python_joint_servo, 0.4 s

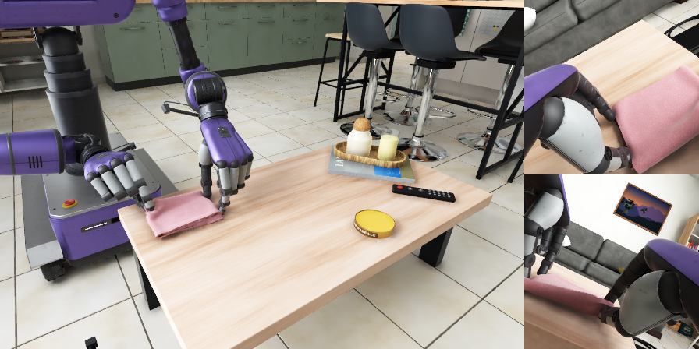R joints 38 18 -97 99 -64 -82 109, 582 71 39, 70 23 -67, 69 -1 72, 0, tips 27 69 216, 28 99 218, 12 78 109, -18 75 98, -39 73 89. L joints 6 16 -13 121 8 -70 26, 635 262 27, 1 -18 -98, -100 -4 0, 39, tips 27 -37 217, 26 -128 220, 11 -76 130, -17 -70 116, -37 -68 105. Torso joints 189. Camera 1441 -99 584, -73 49 -48, 55 83 0
right.servo_j([0.667, 0.308, -1.694, 1.736, -1.115, -1.427, 1.907])
right.gripper.move(0.000)
right.move_thumb(0.027, 0.069, 0.216)
right.move_index(0.028, 0.099, 0.218)
right.move_middle(0.012, 0.078, 0.109)
right.move_ring(-0.018, 0.075, 0.098)
right.move_little(-0.039, 0.073, 0.089)
left.servo_j([0.102, 0.279, -0.233, 2.112, 0.133, -1.219, 0.459])
left.gripper.move(0.039)
left.move_thumb(0.027, -0.037, 0.217)
left.move_index(0.026, -0.128, 0.220)
left.move_middle(0.011, -0.076, 0.130)
left.move_ring(-0.017, -0.070, 0.116)
left.move_little(-0.037, -0.068, 0.105)
torso.move(0.189)

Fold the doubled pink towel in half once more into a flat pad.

right.servo_j([0.667, 0.308, -1.693, 1.737, -1.114, -1.426, 1.905])
right.move_thumb(0.028, 0.080, 0.212)
right.move_index(0.030, 0.087, 0.214)
right.move_middle(0.011, 0.079, 0.109)
right.move_ring(-0.018, 0.076, 0.097)
right.move_little(-0.038, 0.073, 0.089)
left.servo_j([0.109, 0.277, -0.237, 2.105, 0.131, -1.232, 0.458])
left.gripper.move(0.050)
left.move_thumb(0.026, -0.029, 0.217)
left.move_index(0.025, -0.134, 0.220)
left.move_middle(0.010, -0.076, 0.130)
left.move_little(-0.037, -0.068, 0.104)
